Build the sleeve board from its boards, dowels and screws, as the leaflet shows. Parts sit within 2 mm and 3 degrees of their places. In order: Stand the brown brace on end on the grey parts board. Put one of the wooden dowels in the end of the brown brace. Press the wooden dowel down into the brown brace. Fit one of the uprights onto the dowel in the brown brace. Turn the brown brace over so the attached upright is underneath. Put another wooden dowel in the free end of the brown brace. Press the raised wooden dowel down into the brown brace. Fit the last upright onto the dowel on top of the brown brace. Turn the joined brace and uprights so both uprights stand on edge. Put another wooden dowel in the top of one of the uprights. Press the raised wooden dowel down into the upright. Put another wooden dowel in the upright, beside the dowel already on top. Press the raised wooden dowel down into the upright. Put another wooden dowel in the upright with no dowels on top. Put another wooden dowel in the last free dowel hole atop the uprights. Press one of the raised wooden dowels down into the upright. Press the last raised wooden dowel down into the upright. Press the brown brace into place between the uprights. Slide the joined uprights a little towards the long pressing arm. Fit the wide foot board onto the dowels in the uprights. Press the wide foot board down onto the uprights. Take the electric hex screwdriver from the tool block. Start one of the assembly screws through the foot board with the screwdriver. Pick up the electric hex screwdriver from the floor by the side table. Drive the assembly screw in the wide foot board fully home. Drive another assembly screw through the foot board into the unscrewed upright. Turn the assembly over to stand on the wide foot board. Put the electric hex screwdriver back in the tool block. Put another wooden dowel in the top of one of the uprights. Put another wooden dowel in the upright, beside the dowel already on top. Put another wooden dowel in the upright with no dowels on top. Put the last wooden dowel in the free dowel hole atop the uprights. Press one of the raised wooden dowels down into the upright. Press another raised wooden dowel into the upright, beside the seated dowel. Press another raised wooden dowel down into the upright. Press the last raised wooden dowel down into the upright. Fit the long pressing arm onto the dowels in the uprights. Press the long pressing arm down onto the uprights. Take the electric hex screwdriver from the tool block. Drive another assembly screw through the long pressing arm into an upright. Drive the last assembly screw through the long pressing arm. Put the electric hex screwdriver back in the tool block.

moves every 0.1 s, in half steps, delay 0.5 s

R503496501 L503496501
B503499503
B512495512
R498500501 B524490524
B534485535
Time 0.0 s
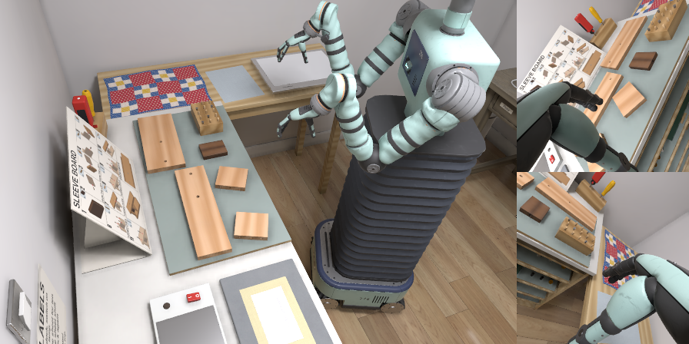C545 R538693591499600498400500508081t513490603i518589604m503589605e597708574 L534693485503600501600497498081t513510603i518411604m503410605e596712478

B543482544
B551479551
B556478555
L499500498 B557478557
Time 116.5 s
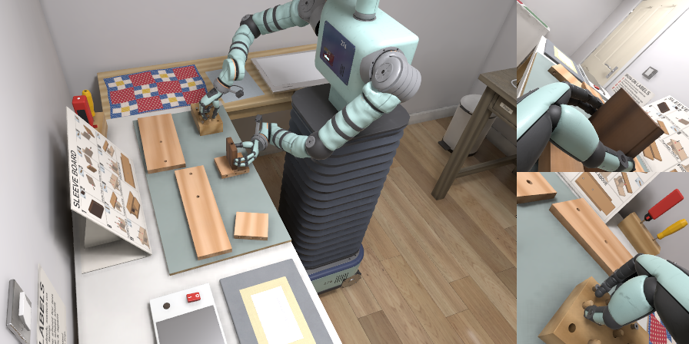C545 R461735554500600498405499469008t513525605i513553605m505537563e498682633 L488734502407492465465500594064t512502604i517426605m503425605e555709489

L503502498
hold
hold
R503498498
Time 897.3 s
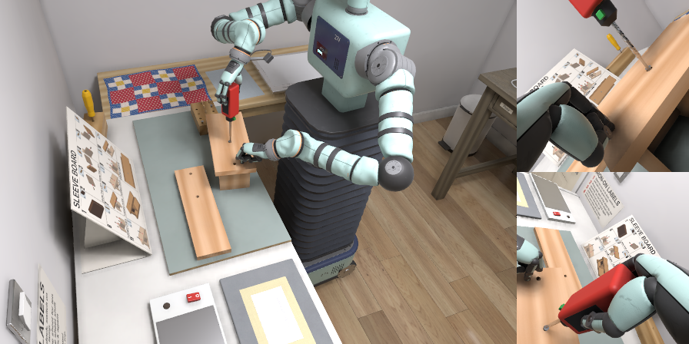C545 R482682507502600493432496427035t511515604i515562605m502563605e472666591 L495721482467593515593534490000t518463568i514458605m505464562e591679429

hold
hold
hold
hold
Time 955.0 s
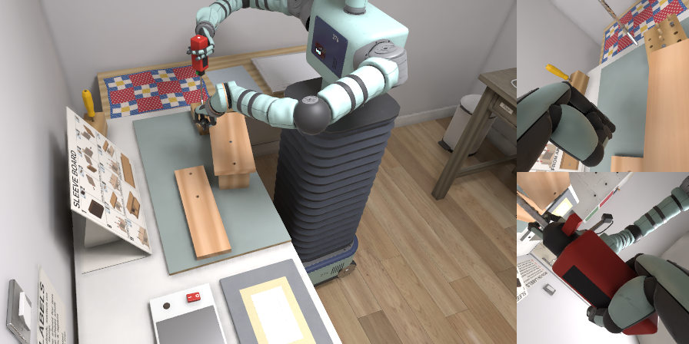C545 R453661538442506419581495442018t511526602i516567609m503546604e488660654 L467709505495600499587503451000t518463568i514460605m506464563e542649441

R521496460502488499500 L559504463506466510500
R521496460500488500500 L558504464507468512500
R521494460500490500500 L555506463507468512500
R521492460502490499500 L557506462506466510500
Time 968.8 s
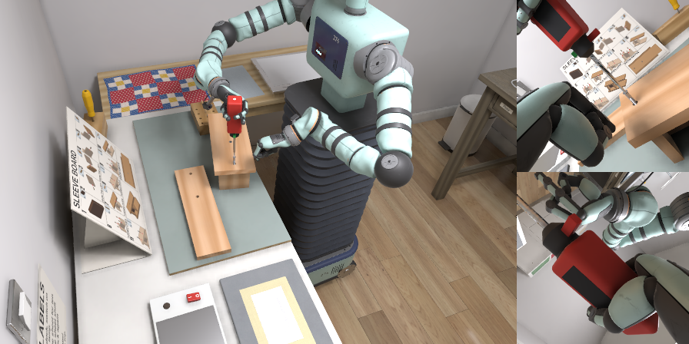C545 R487672471495509401600495494018t511526602i517567609m503546604e474670589 L506713479465594499587532536000t518463568i514460605m506464563e587674427

L477500548
L471500545e453526535
L468502540
L466502536
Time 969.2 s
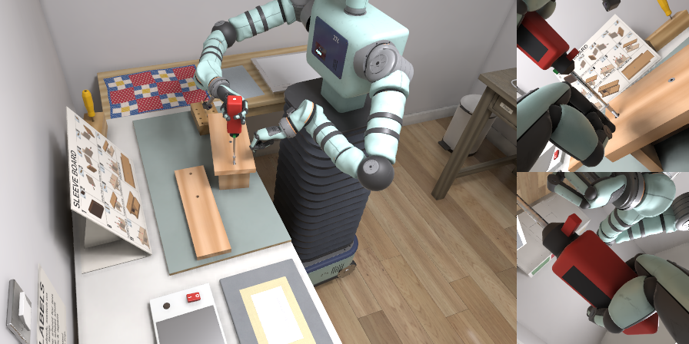C545 R487672471495509401600495494018t511526602i517567609m503546604e474670589 L503713490466594499587532536000t518463568i514460605m506464563e578683433

L466502536
L465504535e460508530
L467508531
L476512523
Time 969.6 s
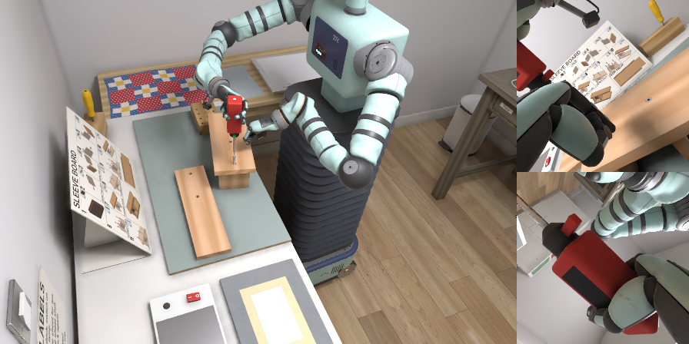C545 R487672471495509401600495494018t511526602i517567609m503546604e474670589 L496714499466594499587532536000t518463568i514460605m506464563e569690441

L486514513
R503498501 L496514505
L501510502
L503504501
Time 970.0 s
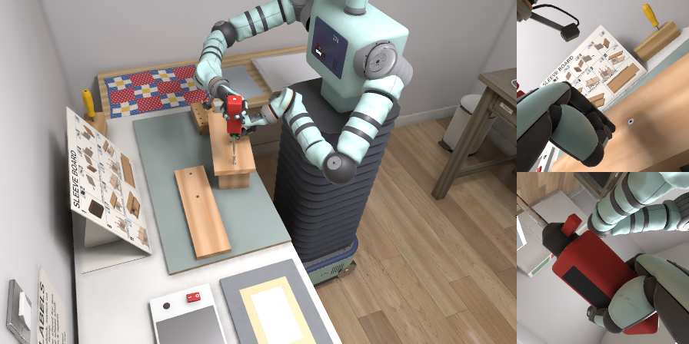C545 R487672471495509401600495494018t511526602i517567609m503546604e474670589 L488716506466594499587532536000t518463568i514460605m506464563e560693449

hold
hold
hold
hold
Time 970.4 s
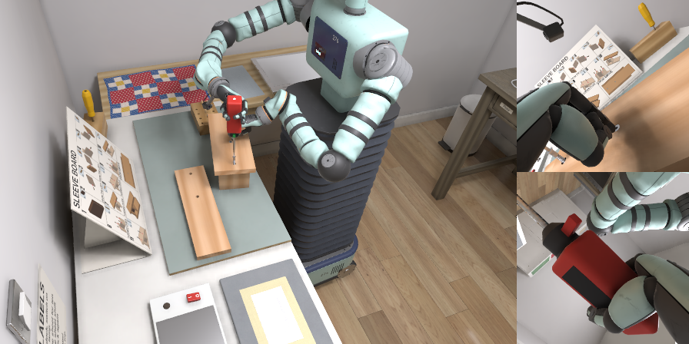C545 R487672471495509401600495494018t511526602i517567609m503546604e474670589 L486720508466594499587532536000t518463568i514460605m506464563e559694450

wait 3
L503500501
L503506501
L500510500
L500510500
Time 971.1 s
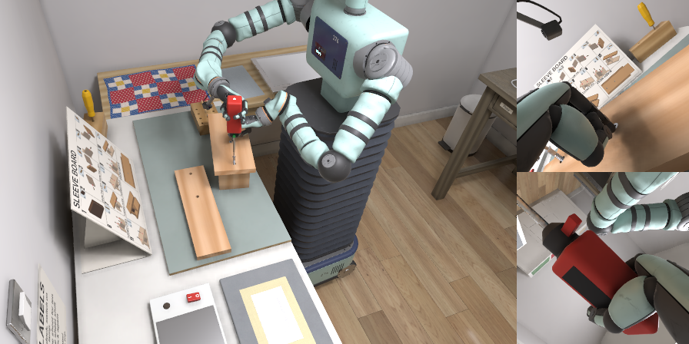C545 R487672471495509401600495494018t511526602i517567609m503546604e474670589 L486720508466594499587532536000t518463568i514460605m506464563e559694450

L503516501
L500522500
R498498501500502500500 L499524498
L499526498
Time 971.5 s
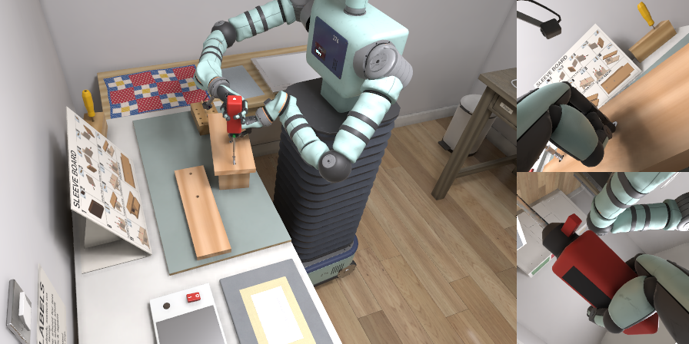C545 R487672471495509401600495494018t511526602i517567609m503546604e474670589 L486721508465594499587533536000t518463568i514460604m506464563e560695450

L497528499
R496498498 Li500502499
L496528498
Li501503499
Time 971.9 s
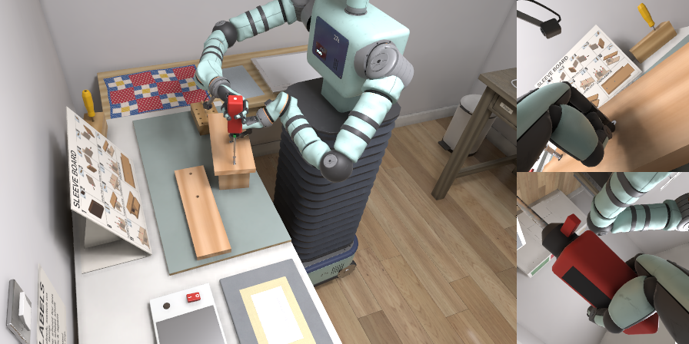C545 R488672472495508400600495494018t511526602i517567609m503546604e474670589 L487721508464593499587534536000t518463568i514458605m506464563e560695450

Li501505498
Li501506498
hold
Li501506498
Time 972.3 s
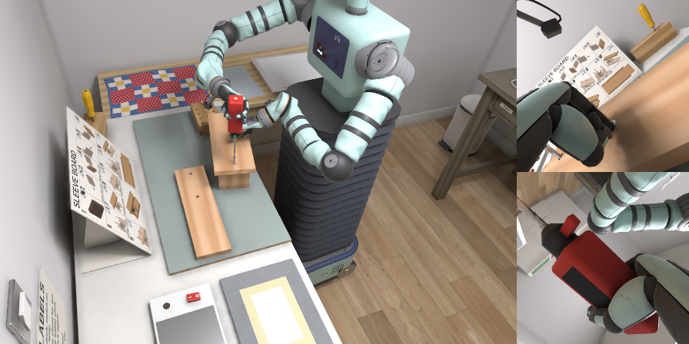C545 R488672472494508400600495494018t511526602i517567609m503546604e474670589 L487721508463593499587534536000t518463568i514458605m506464563e560695450

Li501504499
hold
Li501504499
L497528499
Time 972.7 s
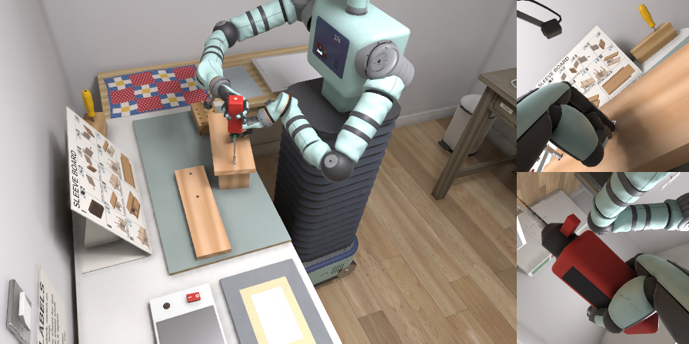C545 R488672472494508400600495494018t511526602i517567609m503546604e474670589 L487721508463593499587535536000t518463568i514459605m506464563e560695450

R497500499
R497506499
R496514500 Li500504499
R496518500
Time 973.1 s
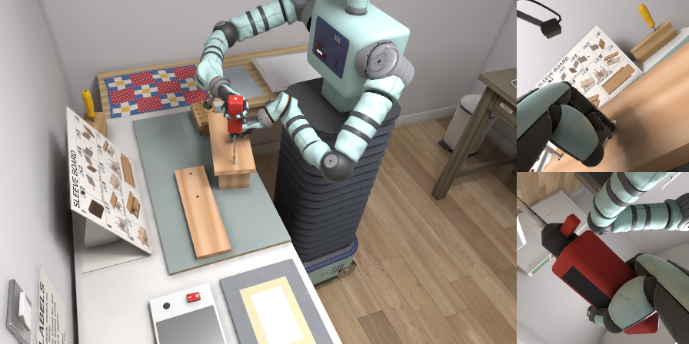C545 R488672472494508400600495494018t511526602i517567609m503546604e474670589 L487721508463593499587534536000t518463568i515459605m506464563e560695450

R495518499t509538477i500478497m502488492
Li501506498
L494530497
R491516496 Li501507498
hold
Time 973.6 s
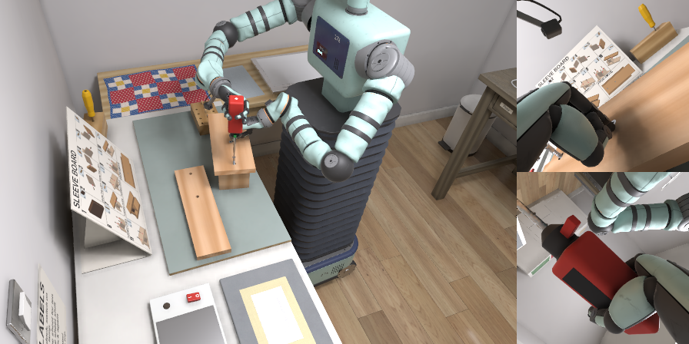C545 R488672472495508401600495494018t509527602i516568609m503546604e474670589 L487721508463593499587534536000t518463568i514458605m506464563e560695450

R494516497
hold
R491516496 Li501507497
Li501508497
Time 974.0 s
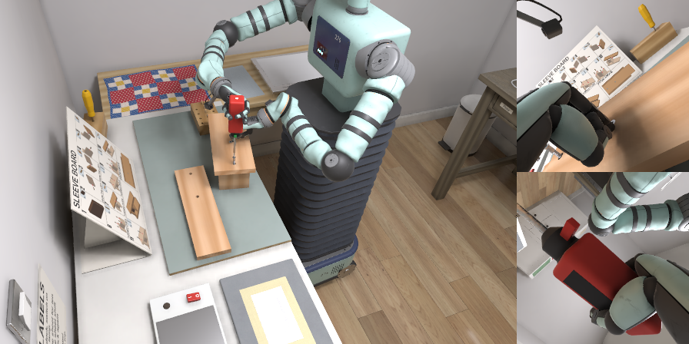C545 R488673472495510401600495494016t508527601i515568608m501544602e474670588 L487721508463593499586535536000t518463568i514458605m506464563e560695450

hold
R493516495 Li501508497
hold
R492514498 L496532498i501508497
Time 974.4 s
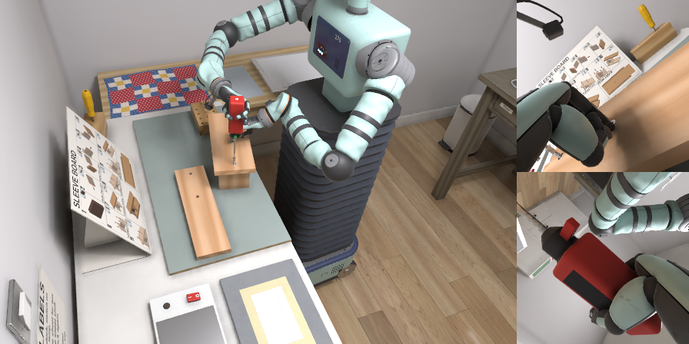C545 R488674472495510401600495494017t508527601i515568608m502544601e474670588 L487721508463593499586535536000t518463568i514458605m506464563e560695450

R492516498 Li501509497
hold
Li502510496
R493516495 Li502510496
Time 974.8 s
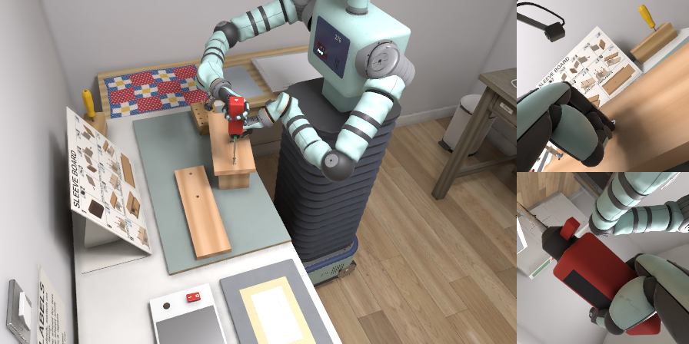C545 R488674472495510401600495495017t508527601i515568608m502544601e475671588 L487721508463593499586535536000t518463568i514458605m506464563e560695450

Li502510496
R494516497
hold
R492514498 Li501509496
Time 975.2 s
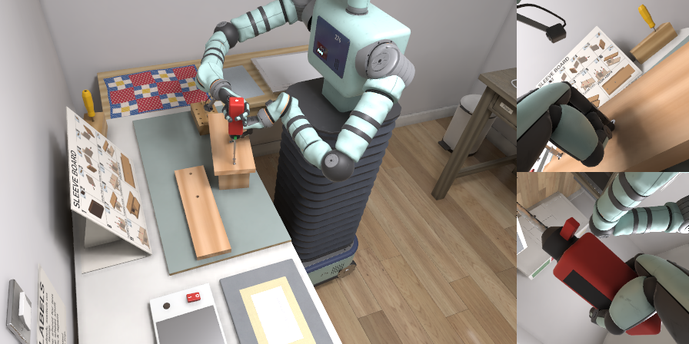C545 R488675472496510401600495495017t508527601i515568608m502544601e475671588 L487721508463593499586535536000t518463568i514458605m506464563e560695450

R492516498 Li501510496
Li501511496
R491516496
Li502511495
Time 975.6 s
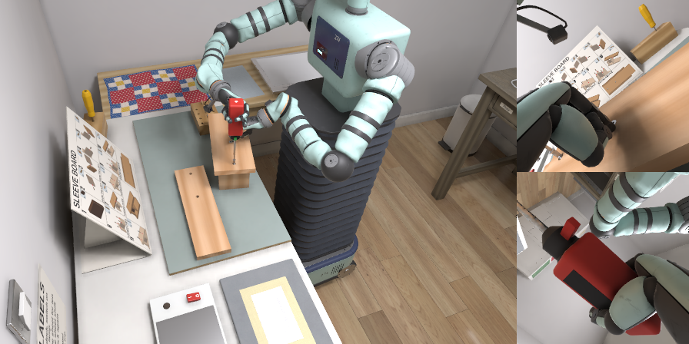C545 R488676472496510401600495495017t508527601i515568608m502544601e475671588 L487721508463593499586535536000t518463568i515458605m506464563e560695450

R494516497 Li502510496
R494516497
R492516498 Li502512495
R492516498
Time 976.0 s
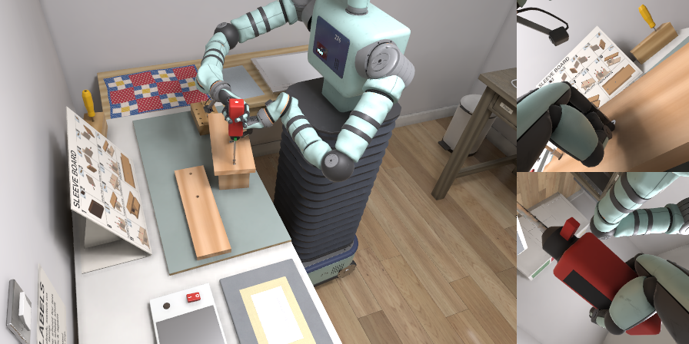C545 R488676472496510401600495496016t508527601i515568608m502544601e475672588 L487721508463593499586535536000t518463568i514458605m506464563e560695450

R492516498
R492516498
R490516499 Li500512495
R490516499
